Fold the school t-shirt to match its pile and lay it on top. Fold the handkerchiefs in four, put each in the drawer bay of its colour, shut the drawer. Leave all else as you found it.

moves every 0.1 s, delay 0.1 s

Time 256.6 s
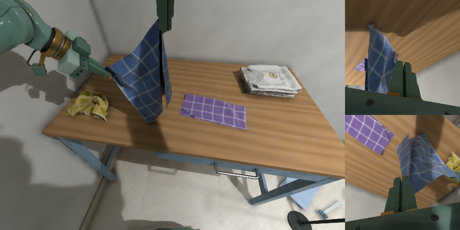C550 R496532344496597523420510441002e558499297 L447566350545581537474472593002e378544275 E500550

R503511492499483495500 L484487496497506514500
R504512492500483495500 L485487496498506514500
R504512491500483495500 L486486496498506513500
R503512491500483495500 L488486495498506513500
R502513491499484495500 L489487495498506513500
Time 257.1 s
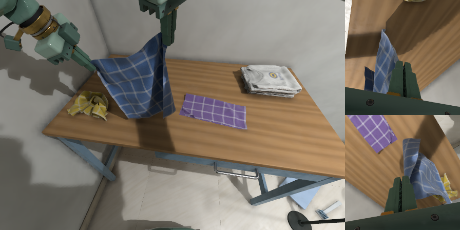C550 R498538340498598521444516419002e562504299 L438559348527592529492472596002e381536279 E500550

R502513492499484495500 L490488495498505512500
R503513492500485495500 L491488495498505512500
R503512493500487496500 L493488496498505511500
R503512494500488496500 L494488496498505510500
R502510495499489497500 L496489496498504508500
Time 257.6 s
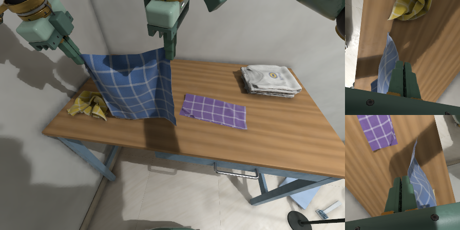C550 R499545336500598520470520407002e565509302 L434552345510597523507476597002e384528282 E500550

R501509495499490497500 L497490496499503507500
R501507495500491497500 L498492497499503506500
R501505497501493498500 L499494497499502505500
R501502498 L499497498499501503500
hold
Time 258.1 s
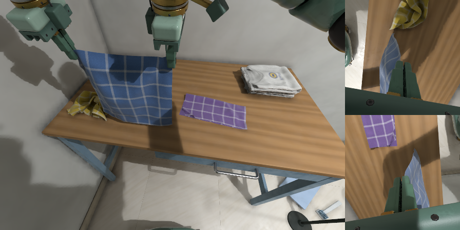C550 R500549335502598521486521403002e566513303 L432548344500598521514479597002e387523283 E500550

hold
hold
hold
hold
hold
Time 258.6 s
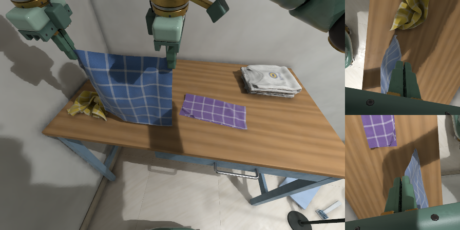C550 R500549334502598520486521403002e567513303 L432549344500598521515480597002e387522283 E500550

hold
hold
hold
hold
hold
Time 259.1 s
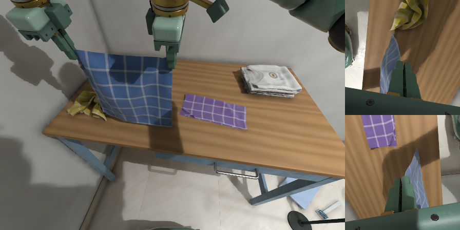C550 R500549334502598520486521403002e567513303 L432549344500598521515480597002e387522283 E500550

hold
hold
hold
hold
hold
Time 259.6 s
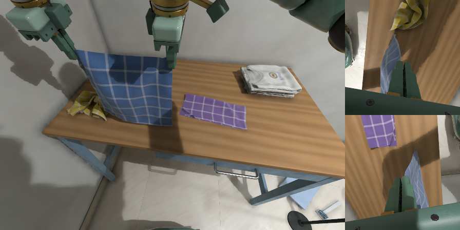C550 R500549334502598520486521403002e567513303 L432549344500598521515480597002e387522283 E500550

hold
hold
hold
R500503500 L500502500501500500500
R500506500501500500500 L501505500502500500500
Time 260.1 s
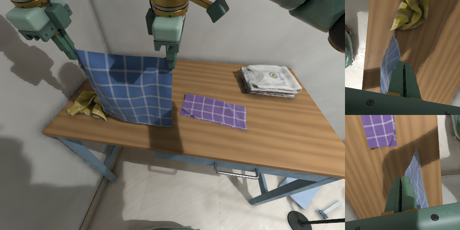C550 R500549334502598521486521403002e567513303 L432549344500598521515480597002e387522283 E500550

R501508500502499500500 L501508501502500500500
R501509501503499501500e505512503 L501510502503501500500
R501510503503500501500e505513503 L501510502503501500500
R502510505503500500500e503513503 L501510504502500499500
R502510508e500511503 L501510508
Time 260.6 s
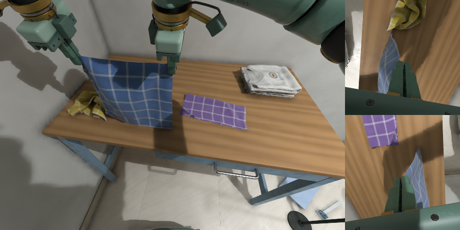C550 R500554336501597524486524404002e568517304 L433554345500597525515475596002e385526283 E500550

R501509511 L502510511501500500500
R501510514 L502510514
R502509515 L503509515
R503509515 L503508516
R503509515 L503508516
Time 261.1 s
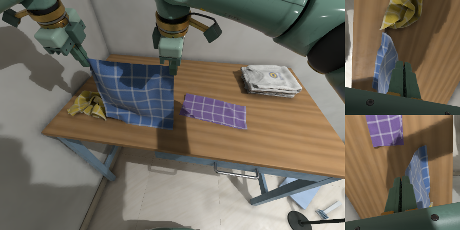C550 R501559343501597525486525404002e568523305 L434559352500597526515475596002e388530286 E500550

R503509515 L502508516
R503509516 L503508516
R503508516 L503508516
R502508515 L503508516
R502507516 L503508515
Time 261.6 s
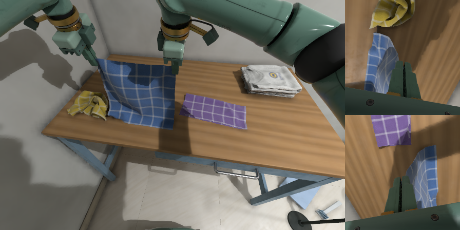C550 R503564351501597525486525404002e566528306 L435563361500597526515475596002e394533291 E500550

R503507517 L502507516
R504507517 L502506516
R503506517 L503505516
R502505515 L503505515
R502504513 L502504513
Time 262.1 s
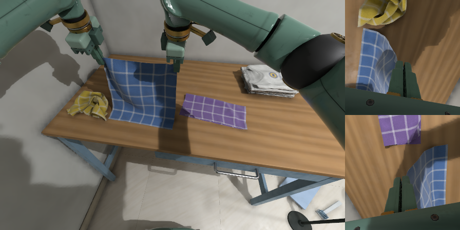C550 R504568360501597525486525404002e562532307 L436567370500597526515475596002e400535295 E500550

R502503511 L502503511
R501502508 L502501508
R500501504 L501500504
hold
hold
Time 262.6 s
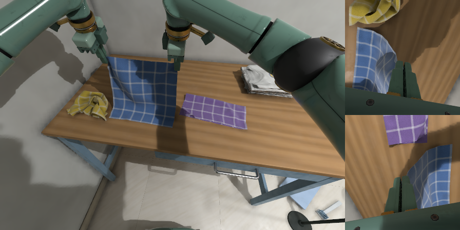C550 R505570365501597525486525404002e559534307 L437569375500597526515474595002e405536298 E500550

hold
hold
hold
hold
R501503503 L500503504
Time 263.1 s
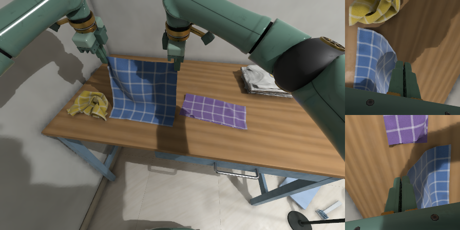C550 R505570365501597525486525404002e560534307 L437569374500597526515474595002e405536298 E500550

R501507507501500500500 L499508508501500499500
R500511510502500500500 L499513512502500499500
R500513512502500501500 L498515513503500499500
R500515512502499501500 L498516514503500499500
R501518511503500500500 L498516514504501499500
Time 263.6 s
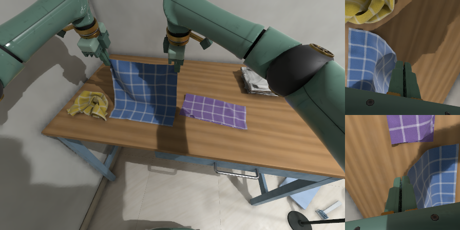C550 R505575370500596527486527405002e558536307 L436575380502596528514472595002e408539299 E500550

R500518509503500500500 L499517512504501499500
R499518506503500500500 L499517509504500498500
R499516503503500500500 L499517506504500498500
R500516501 L499516504504500499500
R500515498503500500500 L499515500503500499500
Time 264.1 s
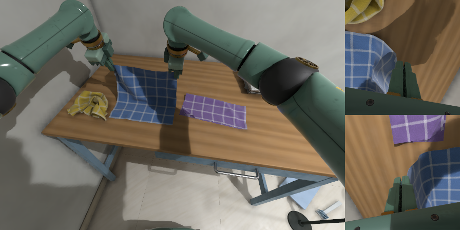C550 R505585374501595531486531406002e557542307 L435584385505594534514466593002e409544299 E500550

R500515495504500500500 L499514496503501499500
R500514491504500500500 L499514491503501500500
R499512487504500499500 L498514486503500500500
R498512483504501499500 L498513483503500500500
R496512481504501499500 L497513481503500500500
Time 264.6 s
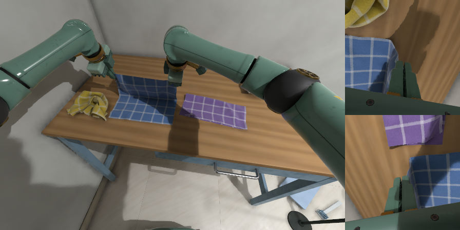C550 R504593370501592538486538408002e562548306 L435592382505592539514460591002e402551295 E500550

R496512481504500499500 L497513481503501500500e479506484
R497512482503500499500 L496513482503501499500
R498512483503501499500 L496513482503500499500
R497514483503501499500 L497514483502500500500
R496515484504500499500 L498514483502500500500
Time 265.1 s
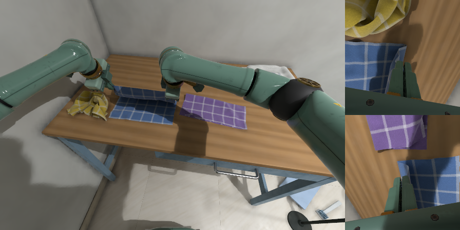C550 R503600360503590544485544411002e566553305 L433600372505589545515455588002e392555287 E500550

R497516484504500499500 L498515482503500500500
R497515483504500499500 L497515482503500500500
R498514482503501499500 L497515483503501500500
R498515483503501499500 L497516484
R497515485503500499500 L497516484502500500500
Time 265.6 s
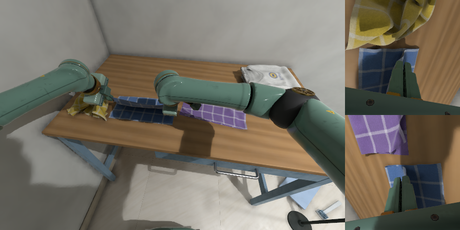C550 R501608352505586550485550415002e568558304 L432608363506587549515451586002e385559279 E500550

R497515486503500499500 L497515485502500500500
R497514486 L497514485502500500500
R497512488502501500500 L498513487
R498511490502500500500 L498511489501500500500
R499509492502500499500 L499508491
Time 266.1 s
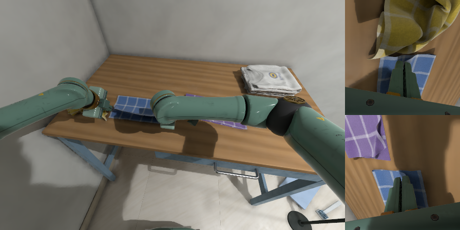C550 R499616345506584554486554417002e567563302 L430616356506586551515448584002e381562272 E500550

R500506494 L500506493501500500500
R500503496 L500503496
hold
hold
hold
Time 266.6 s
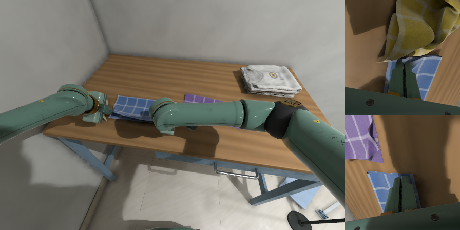C550 R499618343507583555486555418002e567565302 L430618354506585552515447584002e380563270 E500550

R500499500500500501514 L500500500501500500514
hold
L500500500500500500500
hold
hold
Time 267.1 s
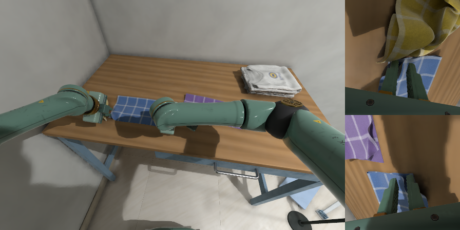C550 R499618343506583555486555418016e567565302 L430618354506585553515447584016e380563270 E500550

hold
R501499499 L500499499
L500498498
R500498497 L500497497
R499498495 L499496495
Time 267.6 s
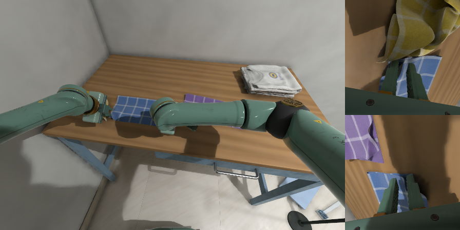C550 R500618343506583555486555418016e567565302 L430618353506585553515447584016e379563270 E500550

R499497493 L499495494
R498497493 L501494494
R498495493 L502492494
R498493492 L503490493
R499491492 L504488493499500500500
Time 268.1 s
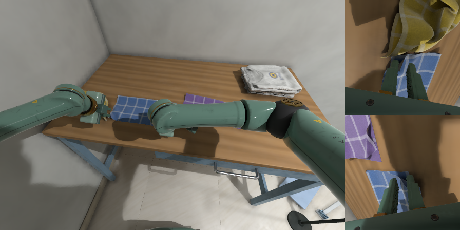C550 R499616339506583555486555418016e567564302 L430615351506585553515447583016e378562268 E500550

R501490492498500500500 L504488494498501500500
R503487493496500501500 L504487495496501500500
R505484493494499502500 L505486495493500500500
R507481493493499503500 L506483496492500500500
R509479494493499503500 L506482497492501500500
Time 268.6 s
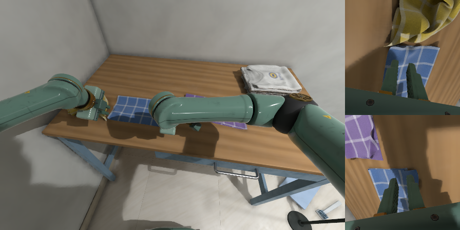C550 R500609335504587549485549414016e569561303 L433608348506588546516453587016e378559270 E500550

R510478496493500502500 L506482497493501500500
R510481496494500501500 L506484497494501500500
R506486497496500501500 L505489498496501500500
hold
R501498500
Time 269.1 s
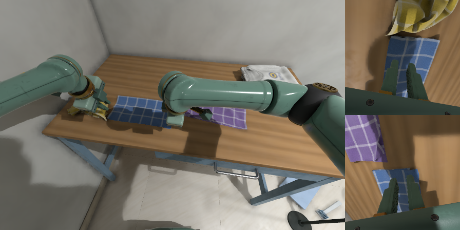C550 R504600333501591541484540410016e576555304 L435601347507593537517462591016e380555275 E500550

L499499500
hold
E493508
E474528
E451552
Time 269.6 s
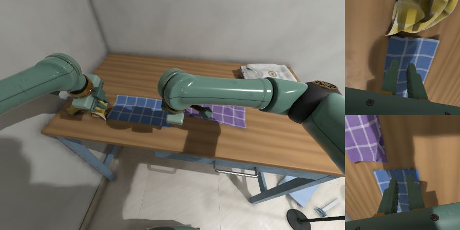C551 R503600334500591541485540410016e575554305 L433600346506593537516462591016e379554273 E499551

E440564
E450553
hold
hold
hold
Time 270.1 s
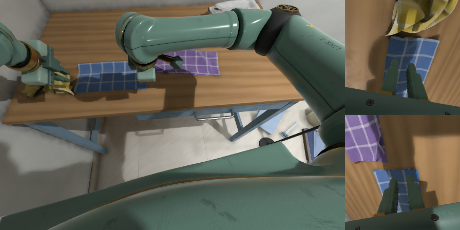C565 R479596336491591540507540409016e556550324 L408596331497593537494462592016e373550248 E486565

hold
hold
hold
hold
B500499496
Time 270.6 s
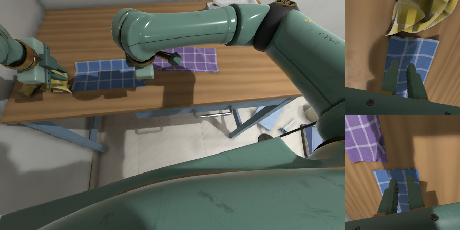C566 R478596336491591540508540409016e555550325 L408596331497593537493462592016e373550247 E485566

B500498486
B500498472
B501497458
B501495446
B501494436
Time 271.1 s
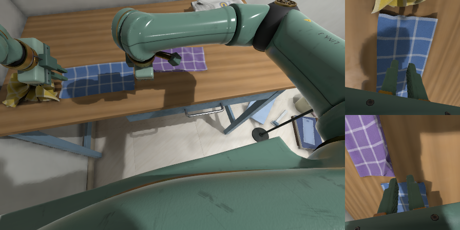C566 R478596336491591540508540409016e553550326 L408596331497593538493462592016e372550244 E485566

B501494429
L501499499 B501494425
B501494425
B501494428
B501494433
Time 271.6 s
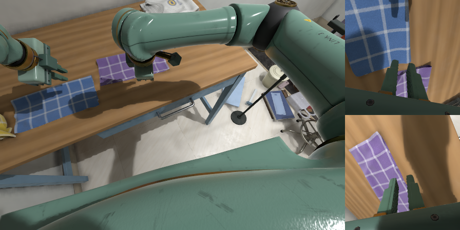C566 R478596336490591540508540409016e552550326 L408596331497593537493463592016e372550243 E485566

B501495441
B501496452
B500497465
B500498479
hold
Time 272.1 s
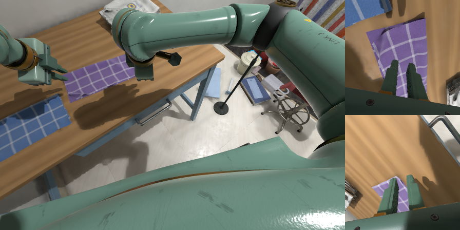C566 R478596335490591539508540409016e554550325 L408596331497593537493463593016e372550246 E485566

hold
hold
hold
hold
E505497
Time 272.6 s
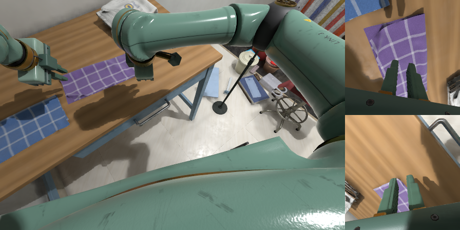C566 R478596336491591540508540409016e555550325 L408596331497593537493462592016e373550247 E485566

E524486
E547472
E561464
E552469
hold
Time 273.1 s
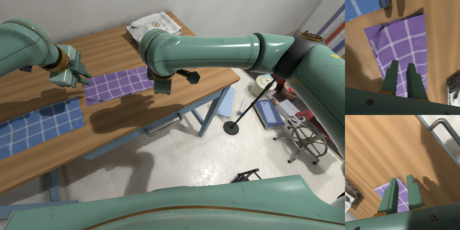C560 R497597336498591541491540409016e570551312 L427598344504593537510462592016e377551268 E496560

hold
hold
hold
hold
hold
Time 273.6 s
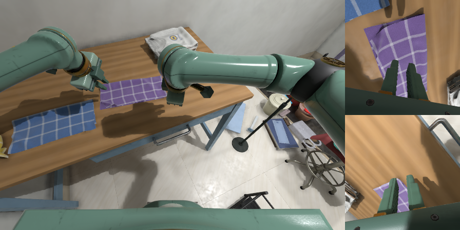C557 R504598335501591541484540410016e576552305 L435598348507593537517462591016e380552277 E500557

R500500498500499500511
R502500493500497501500
R503500487499494502500
R505501480499490503500
R506503476499487504500
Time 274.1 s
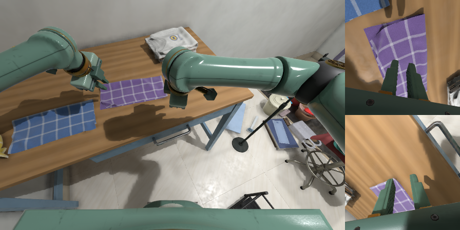C557 R505598332496592540489539409027e578553305 L435598349507593537517462591016e380552277 E500557

R506505474499485505500
R505505474499485505500
R503507475498484504500
R502510478498484504500
R500512481499485505500
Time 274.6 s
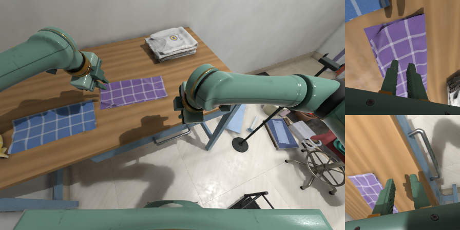C557 R508601319479591534512537408027e590559299 L435598349507593537517462591016e380552277 E500557

R499515484499486504500
R499524486498488502500
R499533488498491501500
R498540489499492501500
R498544491500493501500
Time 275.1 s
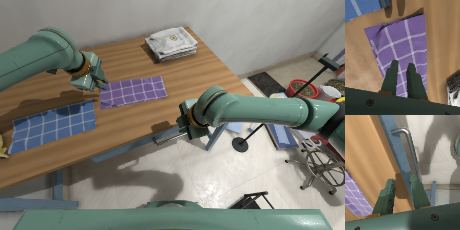C557 R507614311468591526530536412027e597569291 L435598348507593537517462591016e380552277 E500557

R498540493500494501500
R499531495499496500500
R500517498500498500500
hold
R500500499
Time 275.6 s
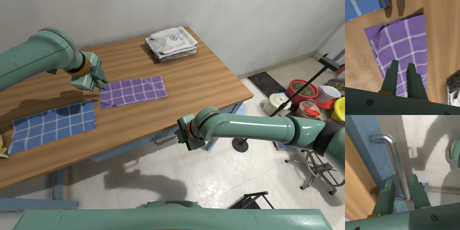C557 R506630309465591523537536414027e597579285 L435598348507593537517462591016e380552277 E500557

hold
R499500500
R498504502
R496509505
R494512506
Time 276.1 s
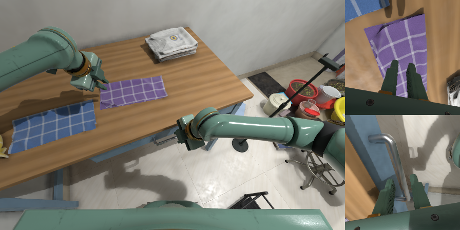C557 R506632309465591523537536414027e597579285 L435598349507593537517462591016e380552277 E500557

R493513505
R495513503
R496511502
R498506501
hold
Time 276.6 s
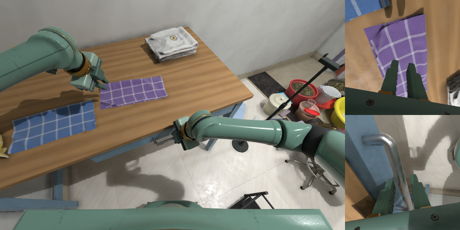C557 R503638311465591523537536414027e593582284 L435598349507593537517462591016e380552277 E500557

R500500500
hold
R500500500500500500473
hold
hold
